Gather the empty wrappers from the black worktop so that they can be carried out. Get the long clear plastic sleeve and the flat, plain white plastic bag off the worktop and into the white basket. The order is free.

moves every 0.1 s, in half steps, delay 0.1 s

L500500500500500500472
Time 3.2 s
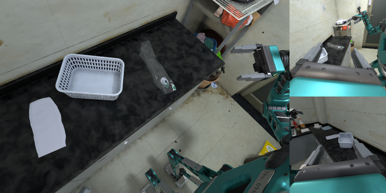C562 R593589331402519497493483598094e679642314 L498583237546513588581535453094e494643166

L493508503497496499500
L482518510492492497500
L468532518487486495500
L453548527482478494500
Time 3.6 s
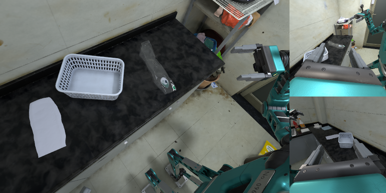C562 R593589331402519497494483598094e679642314 L495586239542516589583532455074e494643166

L443556530477474492500
L442560531476474490500
L440562532477472492500
L439562530475472493500
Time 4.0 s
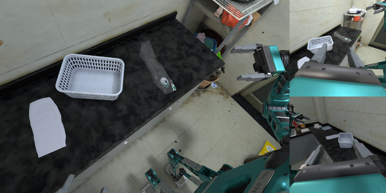C562 R593589331402519497494483598094e679642314 L483599246527529592592520467066e496643162

L439562530475472491500
L441560529476472490500
L440560528477472492500
L440560528475472493500
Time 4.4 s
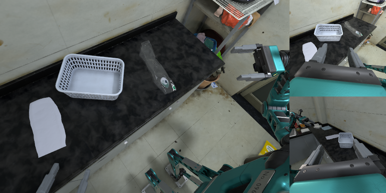C562 R593589331402519497494483598094e679642314 L469612252510544589598509484066e495638159

L441560529475470491500
L441560529477470492500
L441560529477472492500
L442560527475472493500
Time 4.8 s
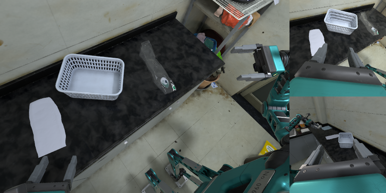C562 R593589331402519497494483598094e679642314 L456626259495560580600502505066e491630158

L441560525477472492500e475494548
L441560525476472490500
L443560529476472490500
L444558528475472493500
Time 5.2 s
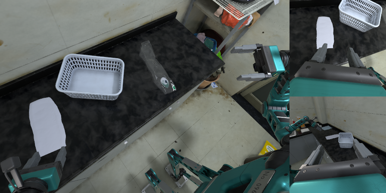C562 R593589331402519497494483598094e679642314 L443640264484575565597498526066e485627167

L446558527475472493500
L446554525477472492500
L456546523482478494500
L470532517486484497500
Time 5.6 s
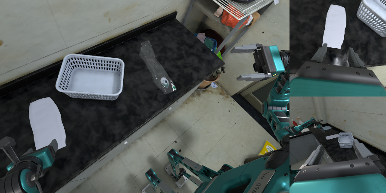C562 R593589331402519497494483598094e679642314 L431653269478586546589499545066e482630184

L482518510490490498500
hold
hold
L501502502
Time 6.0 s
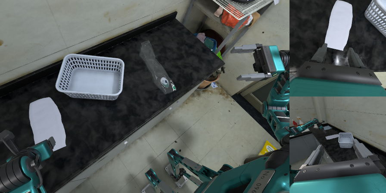C562 R593589331402519497494483598094e679642314 L428656271477589540586500550066e481629192

L494516507
L489532515
L482552525500502500500
L476566532
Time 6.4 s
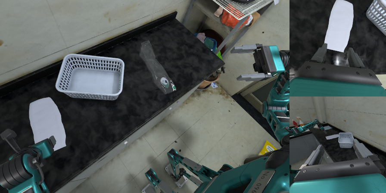C562 R593589331402519497494483598094e679642314 L426661273477588540587500550066e481630193

L475572532501502502500
L476568532503504501500
L482554525
L487540516
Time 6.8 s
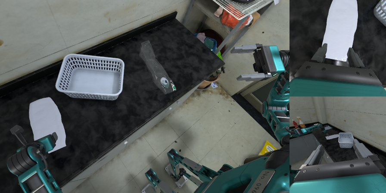C562 R593589331402519497494483598094e679642314 L420678280478588541588500548066e484633205

L492532512
L493530509
L496530506
L497526503
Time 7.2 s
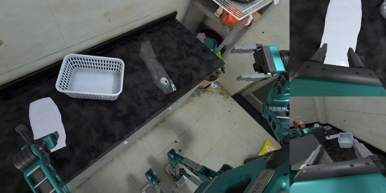C562 R593589331402519497494483598094e679642314 L419684282477588542588500548066e485634208

L499516503
hold
hold
L500506500
L500510500
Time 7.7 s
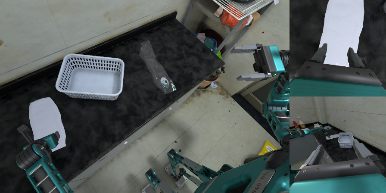C562 R593589331402519497494483598094e679642314 L419686283477588542588500548066e485634210

hold
hold
hold
hold
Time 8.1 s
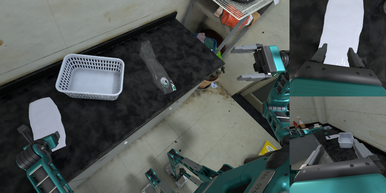C562 R594589331402519497494483598094e679642314 L419686283477588542588500548066e485634210

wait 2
L501510497497500499490
L503510497497500499490
L503510497499500498490
L500510494499500498490
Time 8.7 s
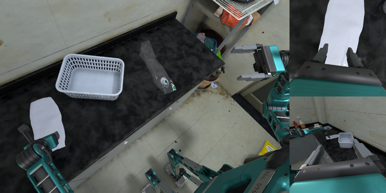C562 R594589331402519497494483598094e679642314 L419686283477588542588500548057e485634210

L500510494497500499490
L502510495497500499490
L504510494499500498490
L502510495499500498490
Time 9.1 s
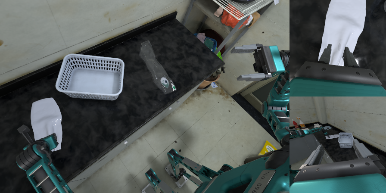C562 R594589331402519497494483598094e679642314 L419686282477588542588500547037e485634210

L503510497499500498490
L504510498499500498490
L501510497499500498490
L502510499497500499490
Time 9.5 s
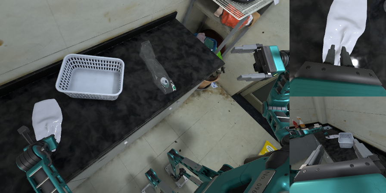C562 R594589331402519497494483598094e679642314 L419686282477588542588500548018e485635209

L502510499497500499491
L502510499499500498494
hold
hold
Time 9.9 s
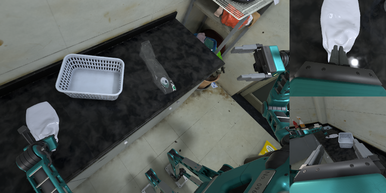C562 R594589331402519497494483598094e679642314 L419686282477588542588500548006e485635209

hold
hold
L502510499499500498490
hold
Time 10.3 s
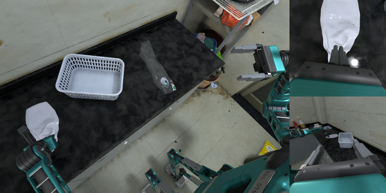C562 R594589331402519497494483598094e679642314 L419686282477588542588500548004e485635209

hold
hold
hold
hold
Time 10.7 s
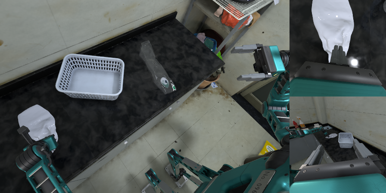C562 R594589331402519497494483598094e679642314 L419686282477588542588500548003e485635209

hold
hold
hold
hold
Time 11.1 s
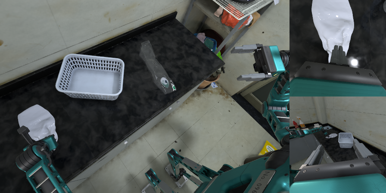C562 R594589331402519497494483598094e679642314 L419686282478588542588500548003e485635209

hold
hold
hold
hold
hold
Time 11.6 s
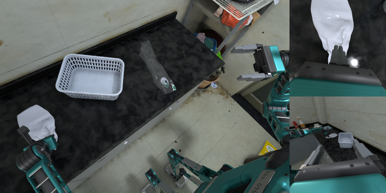C562 R594589331402519497494483598094e679642314 L419686282477588542588500548003e485635209

hold
hold
hold
hold
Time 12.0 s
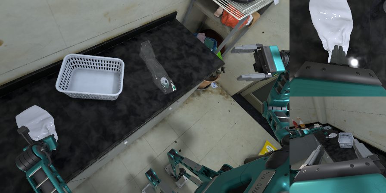C562 R594589331402519497494483598094e679642314 L419686282477588542588500548003e485635209

hold
hold
hold
hold
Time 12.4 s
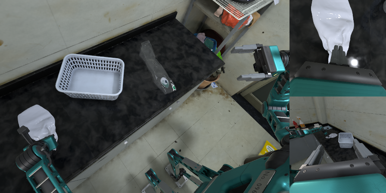C562 R594589331402519497494483598094e679642314 L419686282477588542588500548003e485635209

hold
hold
hold
hold
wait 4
